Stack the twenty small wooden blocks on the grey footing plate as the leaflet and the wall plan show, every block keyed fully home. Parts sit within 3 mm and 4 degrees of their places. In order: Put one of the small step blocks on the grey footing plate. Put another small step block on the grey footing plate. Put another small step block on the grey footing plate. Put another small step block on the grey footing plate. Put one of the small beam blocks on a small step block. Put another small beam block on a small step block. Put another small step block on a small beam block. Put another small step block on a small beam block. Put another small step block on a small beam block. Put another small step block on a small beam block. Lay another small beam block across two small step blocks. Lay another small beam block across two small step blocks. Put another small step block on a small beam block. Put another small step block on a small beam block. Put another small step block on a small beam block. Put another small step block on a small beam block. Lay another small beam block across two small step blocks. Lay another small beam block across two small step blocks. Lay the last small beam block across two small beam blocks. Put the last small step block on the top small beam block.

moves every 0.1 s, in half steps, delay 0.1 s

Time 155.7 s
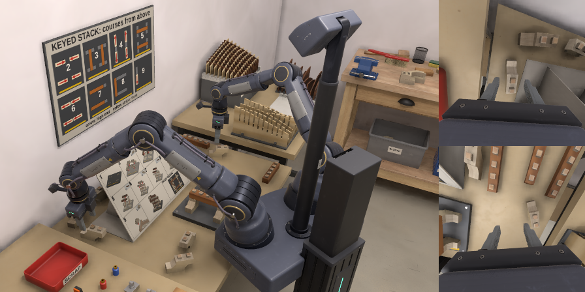C531 R515741671500600500505500600050e575649634 L405754538506598520529479593054e462648517

R510534568502488501500
R507546548502492501500
R504548523
R502542505
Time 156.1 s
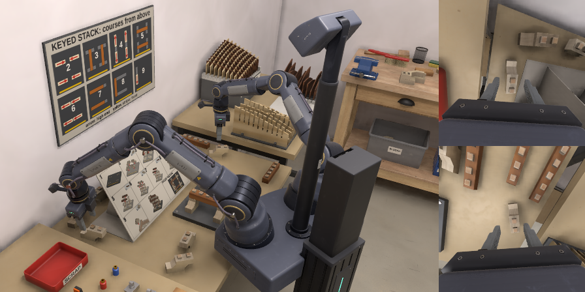C531 R516748687501600500496500600050e573660641 L405754539506598520529479593054e462648517

R503530499
R504518500
R503506499
hold
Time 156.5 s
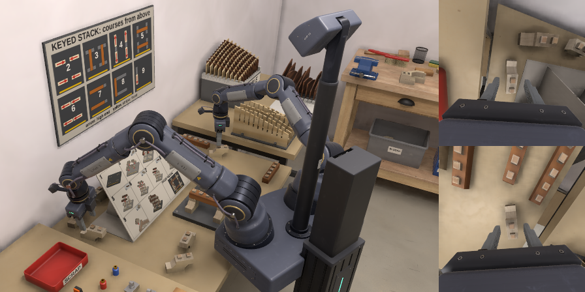C531 R516756688500600500495500600050e572664642 L405754538506598520529479593054e462648517

hold
R503500499
R501502498
R501504498
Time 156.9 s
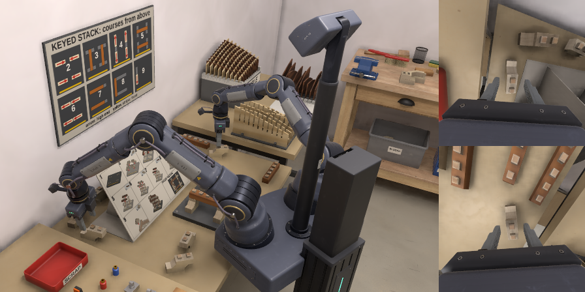C531 R516756688500600500495500600050e572664642 L405754538506598520529479593054e462648517

R498508499500498500500
R498508499
R501508498
R501510498
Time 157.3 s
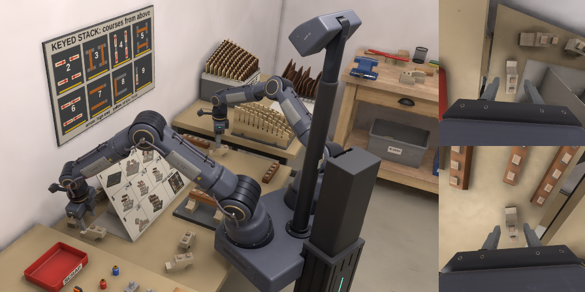C531 R516758687501600500494500600050e571665643 L405754538506598520529479593054e462648517

R501510498
R500510500
R502510501
R503510499
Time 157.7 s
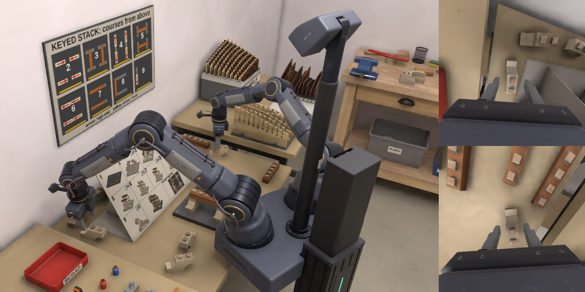C531 R515760687501600500494500600050e570667643 L405754538506598520529479593054e462648517

R503510499
R502510501
R502510501
R503508499
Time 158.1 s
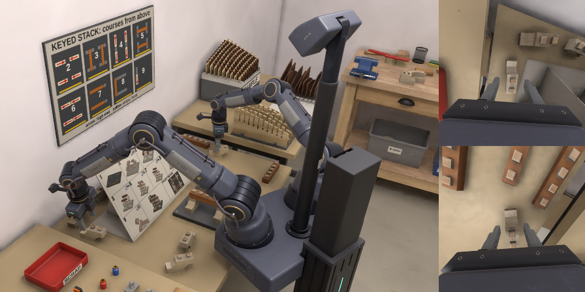C531 R515763687501600500494500600050e570668643 L405754538506598520529479593054e462648517

R503510499
R503510499
R503508499
R503508499
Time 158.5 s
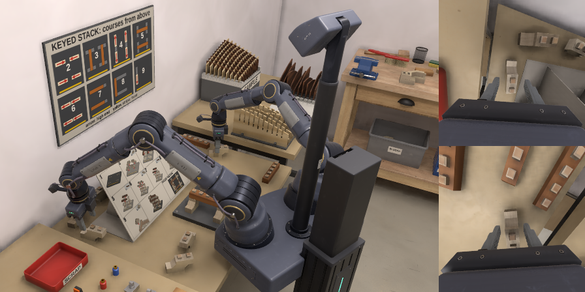C531 R515765687501600500494500600050e570670644 L405754538506598520529479593054e462648517

R503510499
R502510501
R502510501
R503510499
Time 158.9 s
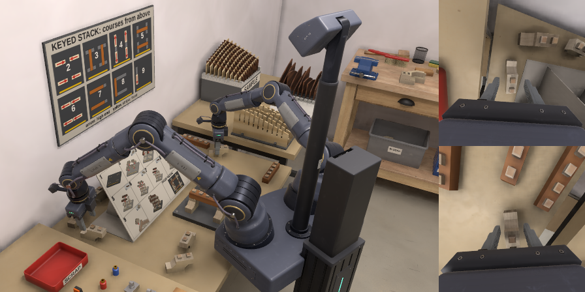C531 R515768688501600500494500600050e569671644 L405754538506598520529479593054e462648517

R503510497
R503508497
R503504499
hold
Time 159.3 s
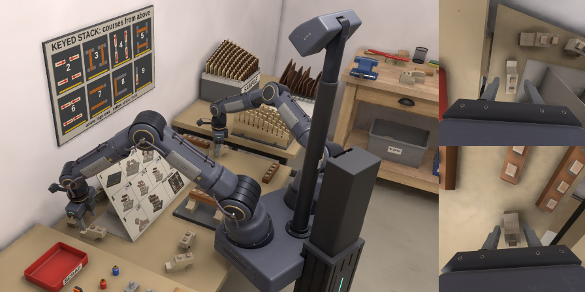C531 R516770687501600500494500600050e569672644 L405754538506598520529479593054e462648517

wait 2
R501498498500500500460
R501498498498500499460
R503498499500500500460
hold
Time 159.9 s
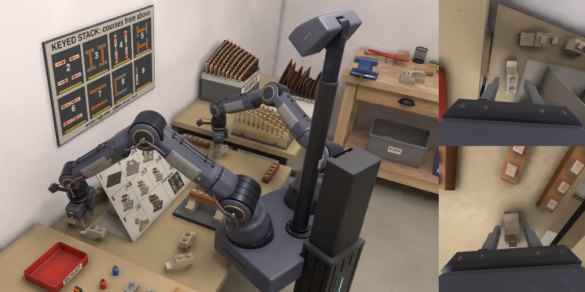C531 R515770687501600500494500600050e569673644 L405754538506598520529479593054e462648517

R503498499499500502460
R500498500499500502471
R502498501500500500500
hold
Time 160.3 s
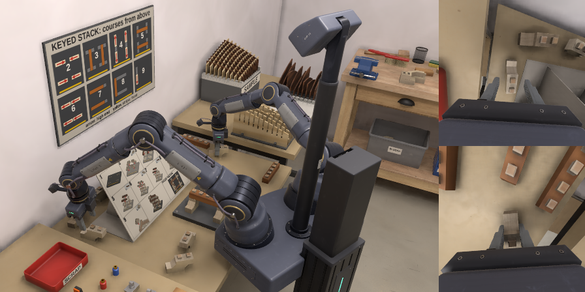C531 R515770687500600500494500600029e569673644 L405754538506598520529479593054e462648517

hold
hold
R503486499
R503472499
R503454499
